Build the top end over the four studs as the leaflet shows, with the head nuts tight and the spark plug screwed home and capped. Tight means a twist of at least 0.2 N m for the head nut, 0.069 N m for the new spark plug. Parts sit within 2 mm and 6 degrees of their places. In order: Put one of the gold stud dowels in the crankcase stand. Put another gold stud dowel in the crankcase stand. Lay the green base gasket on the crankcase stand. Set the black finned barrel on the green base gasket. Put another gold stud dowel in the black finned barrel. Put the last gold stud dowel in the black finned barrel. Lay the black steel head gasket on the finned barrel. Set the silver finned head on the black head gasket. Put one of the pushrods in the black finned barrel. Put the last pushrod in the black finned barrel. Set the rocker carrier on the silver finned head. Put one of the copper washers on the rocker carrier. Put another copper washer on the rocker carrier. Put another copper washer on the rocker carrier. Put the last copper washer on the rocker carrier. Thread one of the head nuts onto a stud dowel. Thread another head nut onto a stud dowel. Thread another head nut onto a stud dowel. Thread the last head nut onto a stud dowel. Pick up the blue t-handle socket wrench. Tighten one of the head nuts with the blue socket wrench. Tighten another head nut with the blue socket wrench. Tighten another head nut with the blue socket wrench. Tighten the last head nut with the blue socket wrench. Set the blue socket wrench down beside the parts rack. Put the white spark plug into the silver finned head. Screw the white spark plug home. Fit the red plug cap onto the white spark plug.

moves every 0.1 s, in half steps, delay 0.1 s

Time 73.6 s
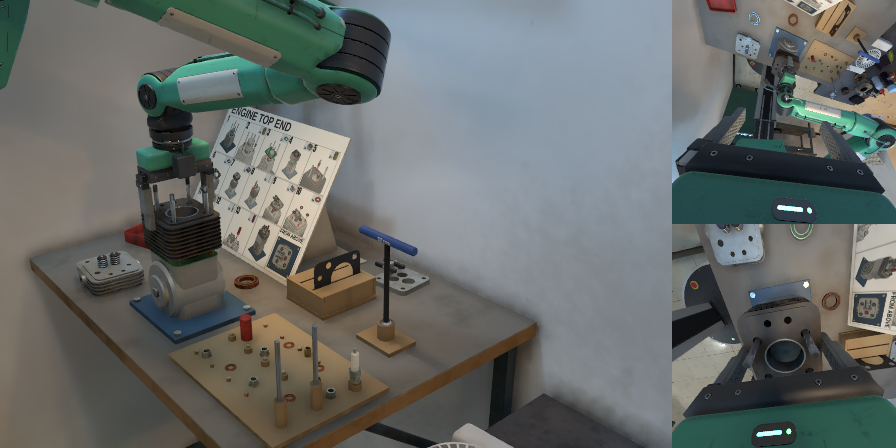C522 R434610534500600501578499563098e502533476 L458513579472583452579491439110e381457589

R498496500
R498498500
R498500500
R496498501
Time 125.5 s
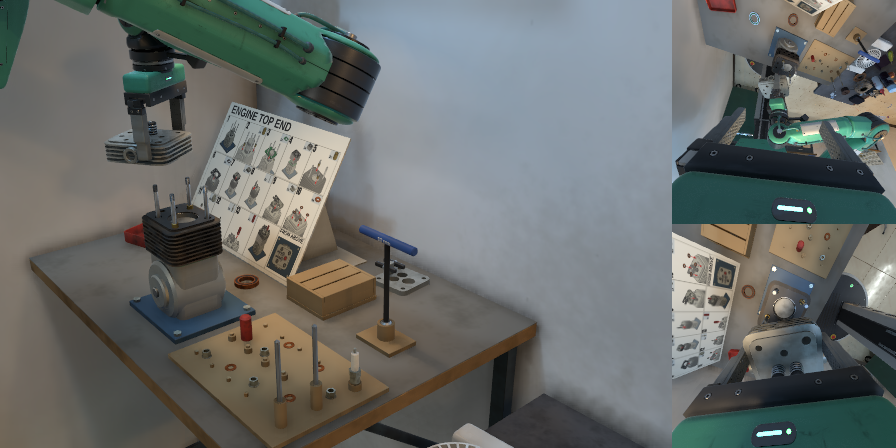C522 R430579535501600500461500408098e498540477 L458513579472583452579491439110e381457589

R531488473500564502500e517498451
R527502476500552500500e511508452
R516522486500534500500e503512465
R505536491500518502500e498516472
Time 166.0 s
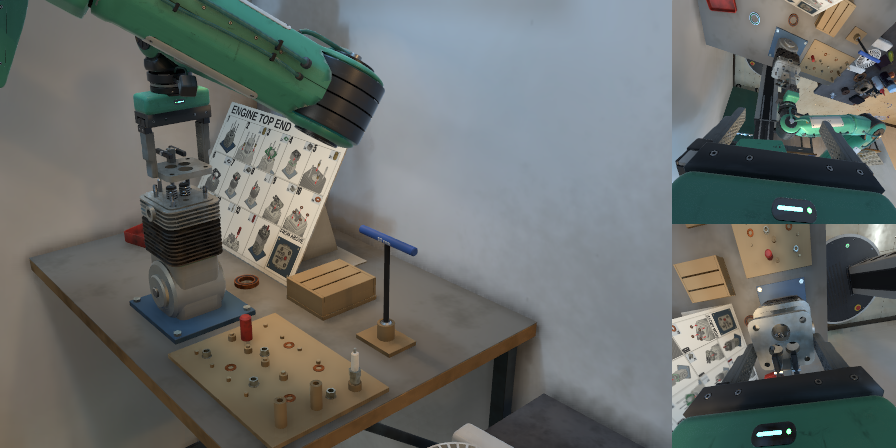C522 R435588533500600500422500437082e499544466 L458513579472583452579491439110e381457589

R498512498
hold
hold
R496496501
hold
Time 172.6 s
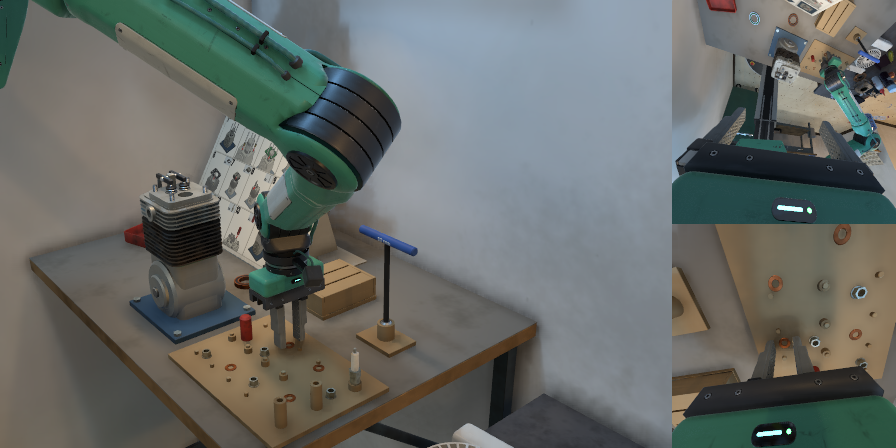C522 R481649498500600499422500437026e500542423 L458513579472583452579491439110e381457589

R498506500
hold
R498504500500500500488
hold
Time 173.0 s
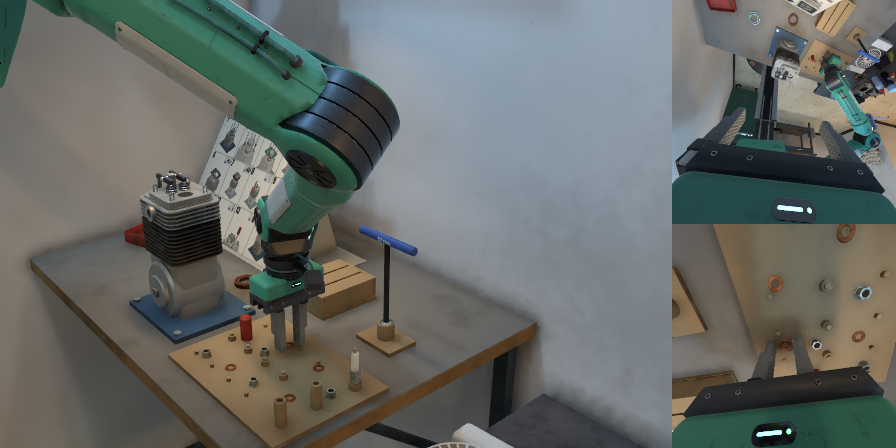C522 R481650499500600500422500437026e500543424 L458513578472583452579491439110e381457589

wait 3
R498502500500500500497
R498502500500500500497
R498502500500500500497
R498502500500500500497
R498496500
R496484501
R496460503
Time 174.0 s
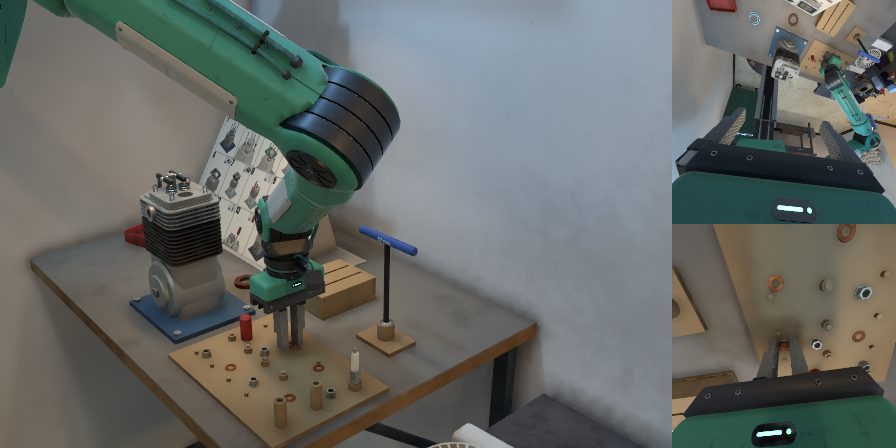C522 R481650499500600500422500437017e500543424 L458513579472583452579491439110e381458589

R496430501
R494404501
R491386505
R474382518
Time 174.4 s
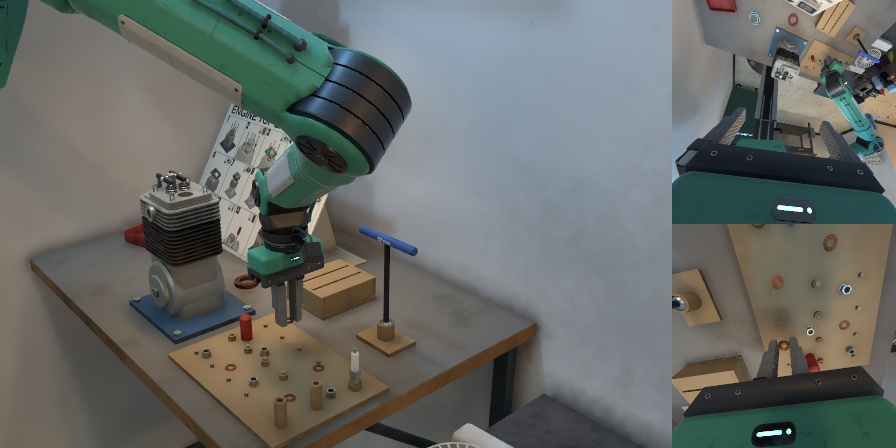C522 R481636499500600500422500437017e502536420 L458513579472583452579491439110e381457589

R457388538
R439402555
R427414567e508518574
R419422572e505524590
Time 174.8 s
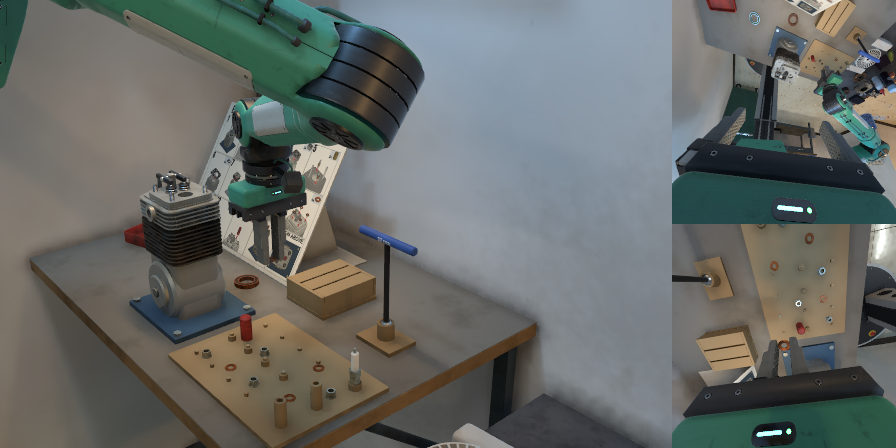C522 R473613506500600500422500437017e505532423 L458513578472583452579491439110e381457589

R418426574e498528601
R421434572e492528604
R431442566
R443454555
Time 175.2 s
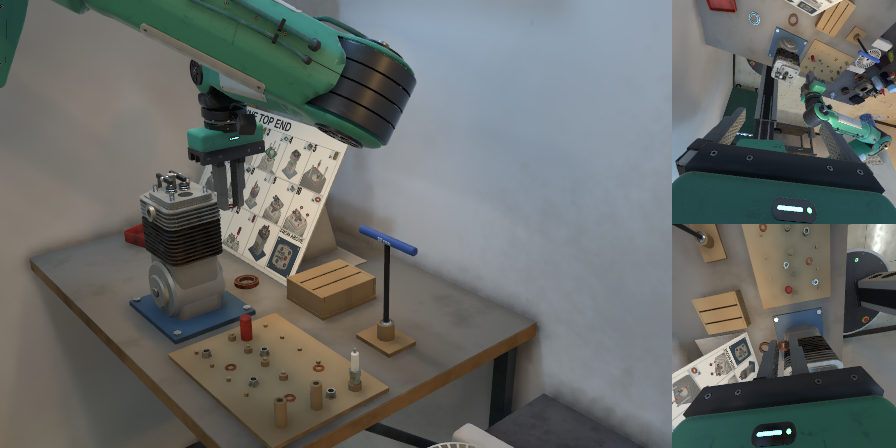C522 R454596524500600500422500437017e504539449 L458513579472583452579491439110e381457589

R457470538
R473488522
R485508508
R494516501
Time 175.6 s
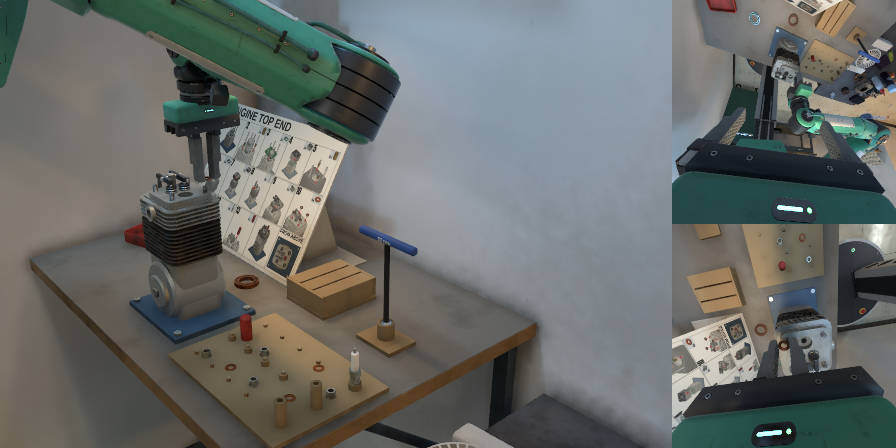C522 R447591531500600500422500437017e503541457 L458513579472583452579491439110e381457589

hold
hold
R496498501
hold
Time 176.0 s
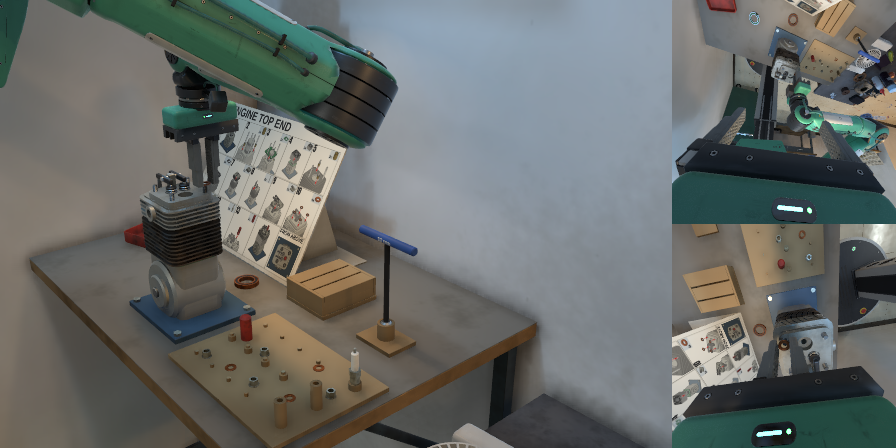C522 R446593531500600500422500437017e502542458 L458513578472583452579491439110e381457589

hold
hold
hold
R497498496
R497500494
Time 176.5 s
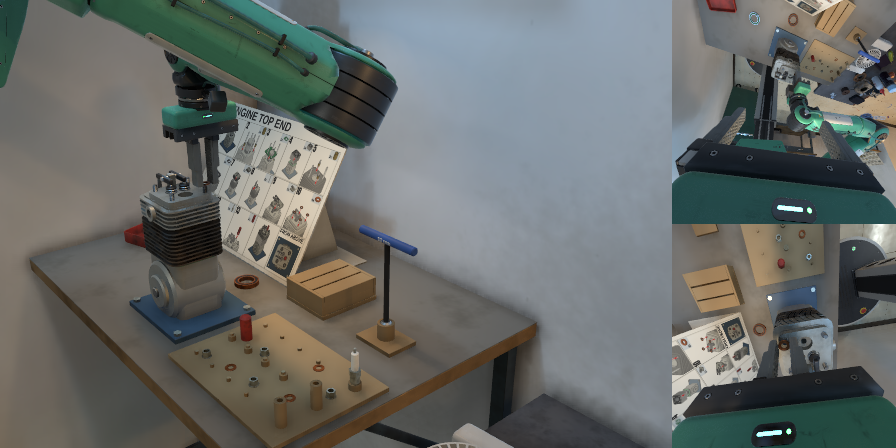C522 R446593531500600500422500437017e502542458 L458513579472583452579491439110e381457589

R495502497
R496502499
hold
R496500501
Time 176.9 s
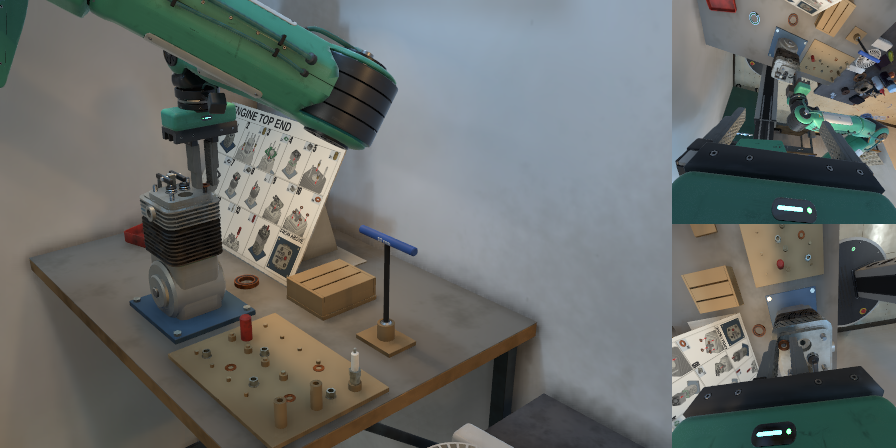C522 R446594531500600500422500437017e502542457 L458513579472583452579491439110e381457589

hold
R498502500
R498504498
hold
R496502499
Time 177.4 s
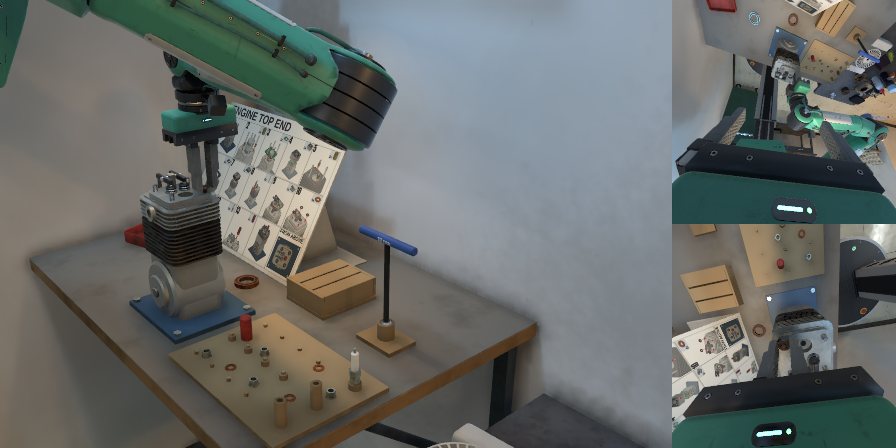C522 R446594531500600500422500437017e502542457 L458513579472583452579491439110e381457589

hold
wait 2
R498500498
R498504498
R496506499
